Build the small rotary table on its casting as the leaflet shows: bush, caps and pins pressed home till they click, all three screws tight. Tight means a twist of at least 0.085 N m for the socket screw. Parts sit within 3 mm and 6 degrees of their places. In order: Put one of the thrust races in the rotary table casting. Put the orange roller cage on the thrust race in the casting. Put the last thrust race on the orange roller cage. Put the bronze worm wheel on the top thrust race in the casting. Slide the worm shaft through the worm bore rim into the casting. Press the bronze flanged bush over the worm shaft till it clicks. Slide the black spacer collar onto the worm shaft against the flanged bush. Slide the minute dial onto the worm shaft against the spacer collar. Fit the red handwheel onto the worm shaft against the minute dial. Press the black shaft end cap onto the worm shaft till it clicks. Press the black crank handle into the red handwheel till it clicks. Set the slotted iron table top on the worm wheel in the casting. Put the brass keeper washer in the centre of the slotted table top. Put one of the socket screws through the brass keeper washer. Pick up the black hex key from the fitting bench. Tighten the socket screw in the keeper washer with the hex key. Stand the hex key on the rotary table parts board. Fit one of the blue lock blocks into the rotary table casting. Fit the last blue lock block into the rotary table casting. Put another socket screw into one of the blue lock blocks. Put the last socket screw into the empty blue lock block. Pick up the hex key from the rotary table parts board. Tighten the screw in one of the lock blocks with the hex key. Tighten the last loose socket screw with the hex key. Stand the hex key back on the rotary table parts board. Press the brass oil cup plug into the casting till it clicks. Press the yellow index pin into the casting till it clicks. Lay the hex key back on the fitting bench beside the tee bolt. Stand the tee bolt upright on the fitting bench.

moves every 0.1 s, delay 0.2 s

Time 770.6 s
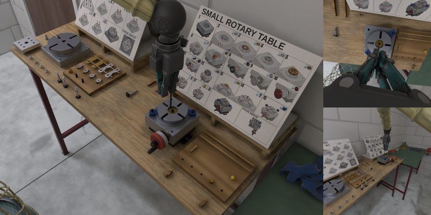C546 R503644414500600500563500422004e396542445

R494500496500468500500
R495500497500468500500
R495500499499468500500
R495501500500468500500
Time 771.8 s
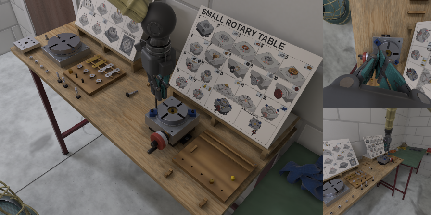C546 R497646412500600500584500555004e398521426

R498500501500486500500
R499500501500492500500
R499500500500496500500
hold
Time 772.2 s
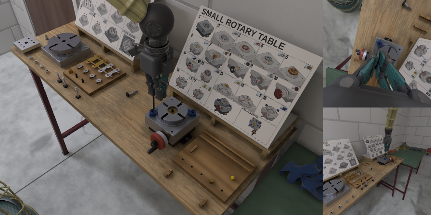C546 R496646413500600500566500575004e399517421

hold
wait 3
R500499499
hold
hold
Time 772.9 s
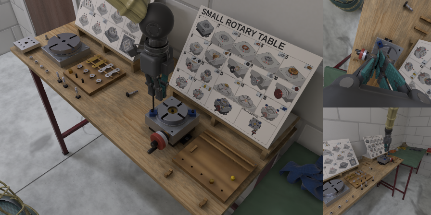C546 R496646412500600500564500577004e399517420

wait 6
R499500501
hold
R498500502
R498501503
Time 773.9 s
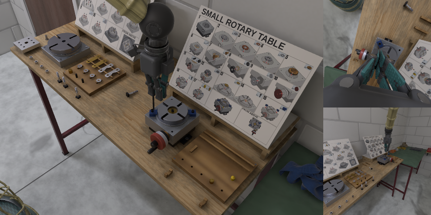C546 R496646412500600500564500577004e399517420

R497501504
R497501504
R497501503
R498502502
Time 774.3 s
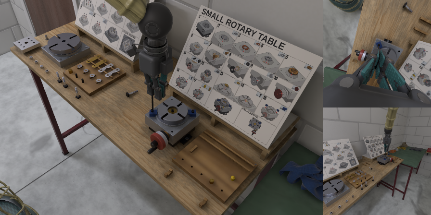C546 R495647414500600500564500577004e399517421

R499502501
R499502501
hold
hold
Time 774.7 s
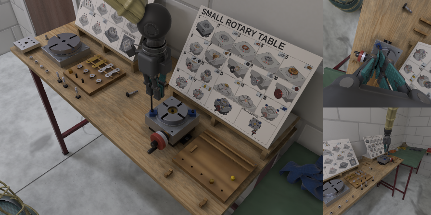C546 R494648414500600500564500577004e398517421

hold
R500500500
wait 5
R500500500
R500501500
R500501500
R500501500
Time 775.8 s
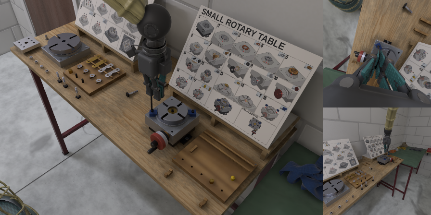C546 R494648415500600500564500577004e399518421

R500501500
hold
hold
R500500500
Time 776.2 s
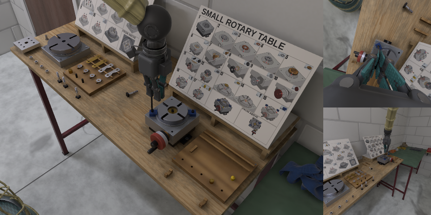C546 R495649415500600500564500577004e399518421

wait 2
R499500500500501500500
R499500500500503500500
R499501499500505500500
R499501499500507500500
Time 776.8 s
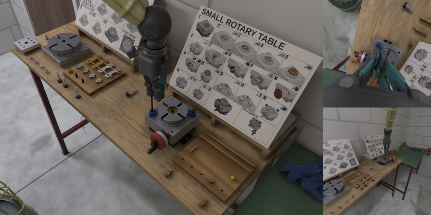C546 R495649414500600500565500576004e399518421

R499500499500509500500
R499499499500510501500
R498500499500510500500
R498500499500509500500
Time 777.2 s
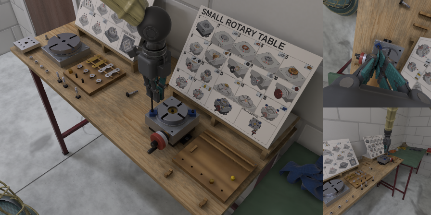C546 R494649414500600500574500568004e398519423

R498500500499509500500
R498500500499509500500
R498500499500510500500
R498500499500510500500
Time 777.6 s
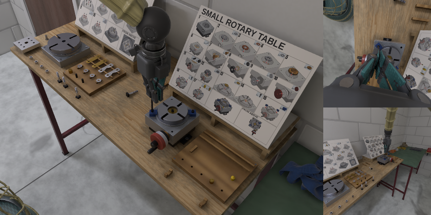C546 R494649414500600500582500557004e397521426

R499501499500509501500
R499501499500509501500
R498501499500510500500
R498500500499510500500
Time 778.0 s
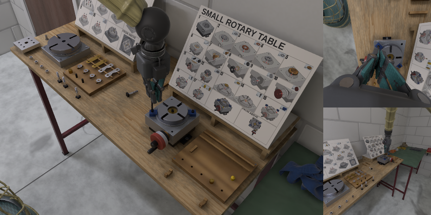C546 R494649413499600500590500544004e396522428

R498500500499509500500
R499500500499508500500
R499500499500506500500
R499501500500503500500
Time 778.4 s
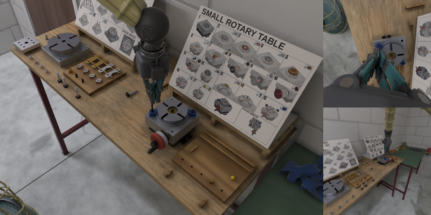C546 R493649413500600500595500530004e395524431

R499501500500502500500
hold
R500500500
hold
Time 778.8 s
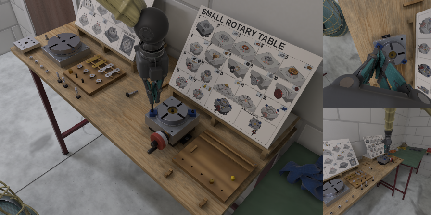C546 R493649413500600500597500526004e394525432

hold
hold
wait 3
R499500500500502500500
R499500500500504500500
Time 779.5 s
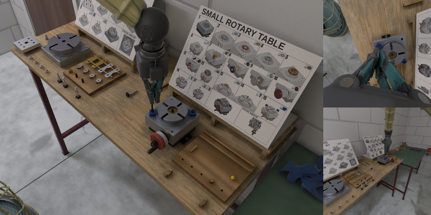C546 R493649413499600500597501526004e395525432

R499500500500508500500
R498500500500512500500
R497500500500515499500
R496500501499518499500
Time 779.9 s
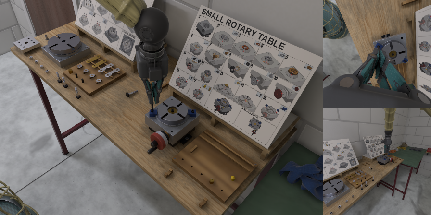C546 R493649413499600500598501519004e394526433

R497500501499519500500
R498500501500518501500
R498500501500518501500
R497500501500519500500
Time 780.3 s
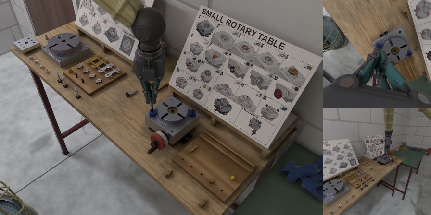C546 R491649413500600500600500493004e391529437

R497500501500519500500e496504505
R497500501500518500500e499496496
R497500501500518500500e499496496
R497500500501518500500e500494495
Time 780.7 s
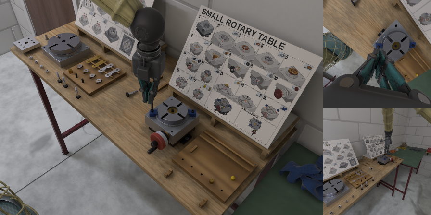C546 R490649413500600500594500465004e390532441

R497500502500518500500e501493494
R497500501500519500500
R497500502500519500500e498501502
R499500501500518501500e501496495
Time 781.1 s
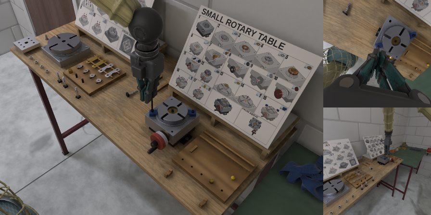C546 R489649414500600500581500441004e389529439

R499500501500518501500
R498500501501518500500e498502503
R498500502500519500500e499496498
R498500503499519500500e500496497
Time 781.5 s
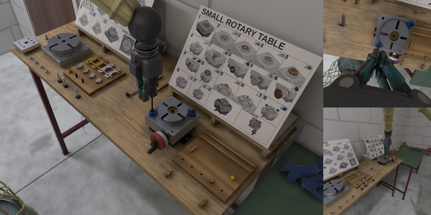C546 R489649414499600500561501421004e389529439

R499500503499518500500
R498500503500518500500e499500501
R499500502500519500500e502495495
R499500503500518500500
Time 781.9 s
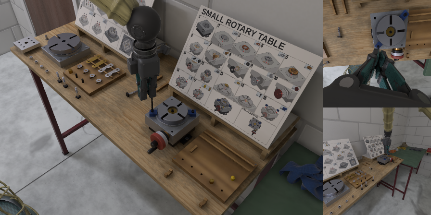C546 R488649415500600500536500407004e388529439

R499500502501518500500e499502501
R499500503500518500500e501496496
R499500503500518500500
R500500503500519501500e500503503
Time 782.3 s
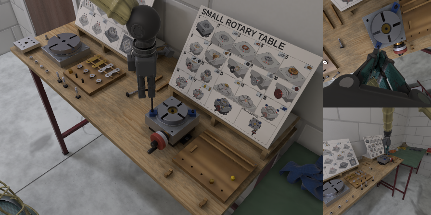C546 R488650417500600500509500400004e388529439

R501500503500519501500e502497496
R500500503500518500500e502496495
R500500502501518500500
R500500502501518500500e498505506
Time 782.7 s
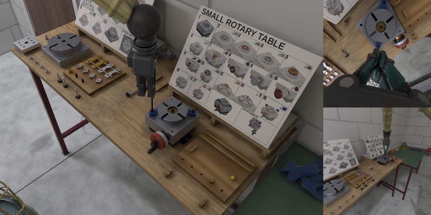C546 R488650418499600499480499402004e388528438

R500500503500519500500e501499499
R500500503500518500500e502497497
R500500502500516500500
R501500502500514501500
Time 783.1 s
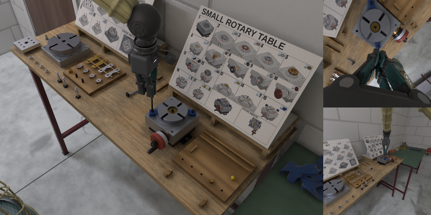C546 R488650419500600500453500412004e388529439

R501500502500510501500
R500500501500505500500e501501499
R500500500501502500500
R500500500501501500500
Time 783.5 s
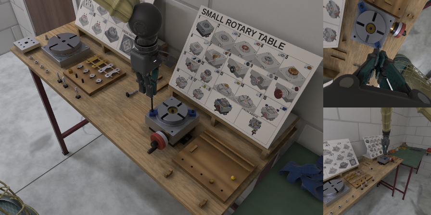C546 R489650420499600500436499423004e387531441

hold
hold
R500500501500502500500e501498498
R500500501500504500500e503494494
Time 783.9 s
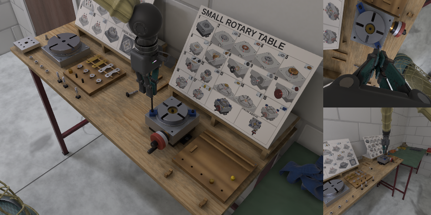C546 R489650420499600500434500425004e387530440

R500500500501508500500e504492492
R501500501501512500500e502497497
R501500502500516500500
R502500501500518500500e499507506
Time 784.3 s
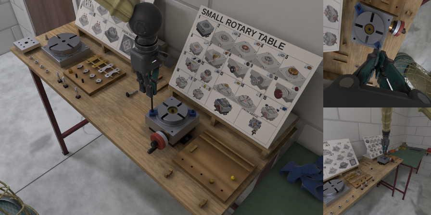C546 R489650420500600500429500429004e388529439

R502500501500518500500e502499497
R502500500500518500500e503497495
R502500501500518500500
R502500501500519500500
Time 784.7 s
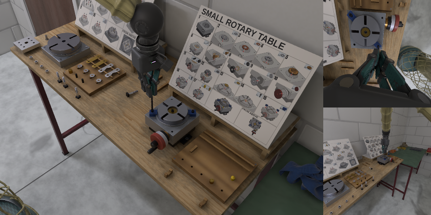C546 R490650420500600500414500450004e389530439

R502500501499519500500e500505505
R502500501499519500500e503496496
R502500500500518500500
R502500500501518500500e500504503
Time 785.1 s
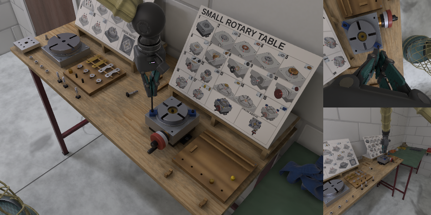C546 R491650421499600500403499476004e389532441

R502500500500518500500
R502501501499518500500e499508508
R502501501499519500500e503499498
R502500500500519500500e504496494
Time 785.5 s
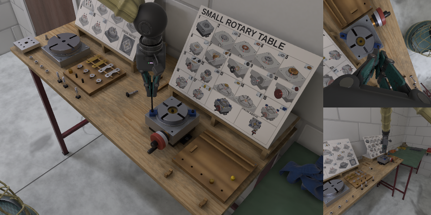C546 R492650421499600501400499504004e389533441

R502500499501519500500
R502500499501519500500
R502500499500518500500e500508507
R502500499500518500500e502500500
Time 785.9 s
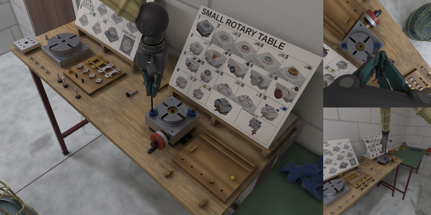C546 R493650421500600500405499532004e390533441

R502500499500519500500e504494494
R501500499500518500500
R501500499500518500500e500504503
R501500499500519500500
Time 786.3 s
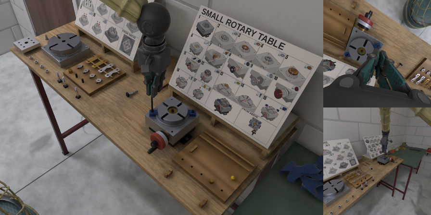C546 R494650420500600500418500557004e391534442

R501500497500519500500
R501500498500518500500e502501499
R502500498500518501500e505494493
R502500498500518501500e503498497
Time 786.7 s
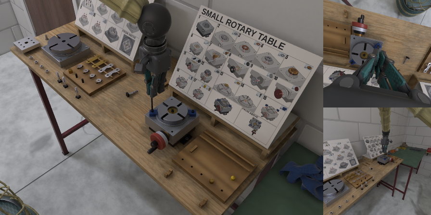C546 R495650419500600501437500578004e391537444

R501500498500519500500
R500500498500519500500
R500500497500518499500e498507507
R500500498500518500500
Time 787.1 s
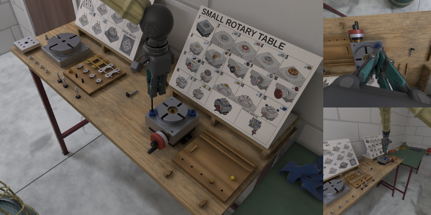C546 R495650418499600501462499592004e392536443

R499500498500519500500
R499500499499518500500e498508506
R499500499499516500500
R500500498500514501500
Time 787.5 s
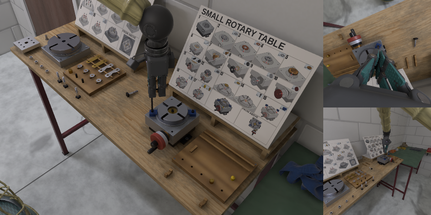C546 R496650417500600501489499599004e391540446

R500500498501510501500
R499500500500506500500
hold
hold
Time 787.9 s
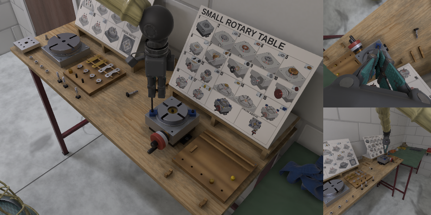C546 R496650417499600500510500600004e391542448

hold
hold
hold
R499499500501499500500
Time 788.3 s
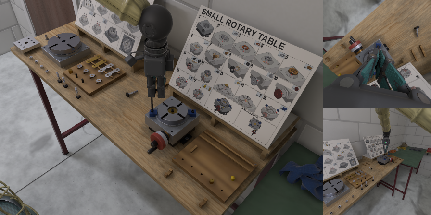C546 R496650417500600499512501599004e390543449

R500498500501497501500
R500497501500496501500
R499496501500496500500
R500496501500496500500
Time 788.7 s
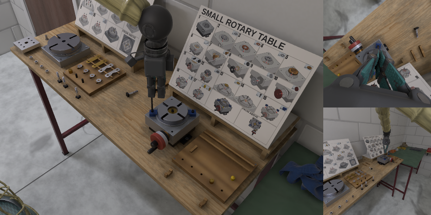C546 R496650417500600500510500600004e390542448

R500497499501497500500
R501499499500498500500
R500499500
hold
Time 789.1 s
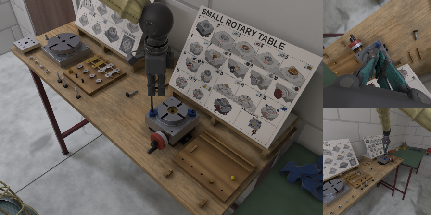C546 R496648417500600500504500600004e390541447

hold
hold
R500500500500496500500
R500500501500492500500
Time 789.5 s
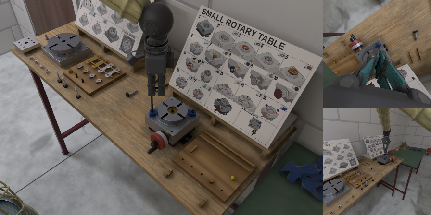C546 R496648417500600500503500600004e390541447

R499500504500485500500e501491493
R499500505500477500500
R498499504500471500500
R498499503501467500500
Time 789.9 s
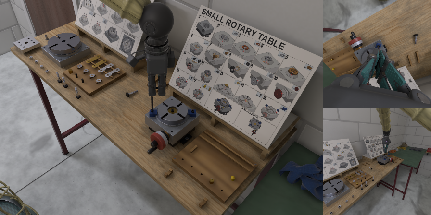C546 R496648418500600500491500600004e390540446

R498499504501465500500e503483486
R497499504500465500500
R497499504500466500500e502484485
R496500503500466500500
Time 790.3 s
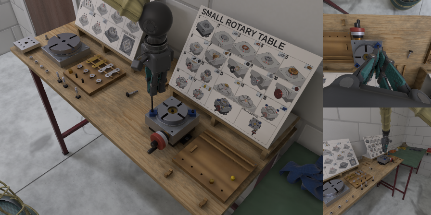C546 R495648419500600500445500584004e391534441

R495499502500465500500e503482482
R495499502500465500500
R495499502500466500500
R495500501500466500500e505483479
